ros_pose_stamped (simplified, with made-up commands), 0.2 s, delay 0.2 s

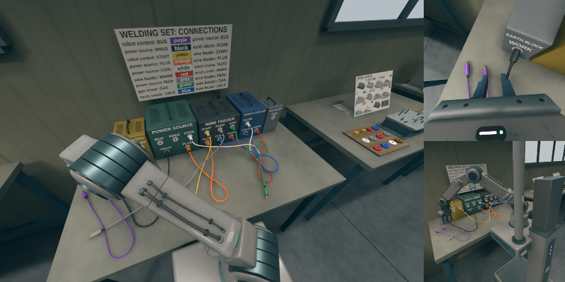R 537 496 90, 37 23 -90, 52 -86 0, 29. Base. Camera 4 126 681, 71 -21 -67, -29 -96 0
pose: {position: {x: 0.5368, y: 0.4963, z: 0.0896}, orientation: {x: -0.939, y: -0.262, z: -0.216, w: 0.060}}
gripper: {position: 0.0286}
base: {forward: 0.0000, left: 0.0000, turn_left: 0.000}

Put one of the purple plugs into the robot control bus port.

pose: {position: {x: 0.5323, y: 0.5287, z: 0.0699}, orientation: {x: -0.935, y: -0.275, z: -0.215, w: 0.065}}
base: {forward: -0.0001, left: 0.0000, turn_left: 0.000}
